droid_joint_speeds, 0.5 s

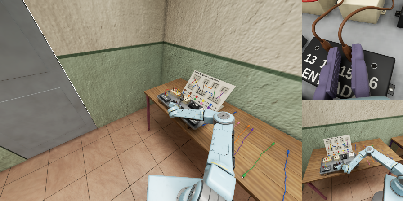R joints 35 86 68 98 47 -98 140, 752 -36 86, 85 -42 -31, -44 -90 0, 16. Torso joints 579. Base. Camera 25 190 736, 76 5 -65, 6 -100 0

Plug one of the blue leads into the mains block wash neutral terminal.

[0.04, -0.03, 0.04, 0.19, 0.11, -0.20, 0.10, 0.78, 0.000, 0.000, 0.000, 0.000]
